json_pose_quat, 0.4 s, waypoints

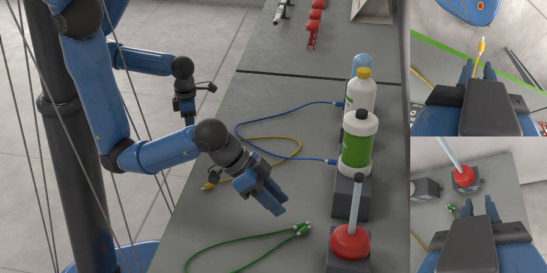R 558 -338 1055, 68 -1 -73, -1 -100 0, 30. L 199 204 864, 6 2 -100, -31 95 0, 28. Base. Camera 663 -1331 1909, -22 80 -56, 97 24 -3
{"right": {"position": [0.558, -0.338, 1.055], "rotation": [0.003, 0.931, -0.005, 0.366], "gripper": 0.030}, "left": {"position": [0.199, 0.204, 0.864], "rotation": [0.034, -0.155, 0.987, 0.006], "gripper": 0.028}, "base": [0.000, 0.000, 0.000]}

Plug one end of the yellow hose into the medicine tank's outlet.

{"right": {"position": [0.558, -0.337, 1.055], "rotation": [0.003, 0.931, -0.004, 0.366]}, "left": {"position": [0.186, 0.203, 0.795], "rotation": [0.023, -0.154, 0.988, 0.002]}}
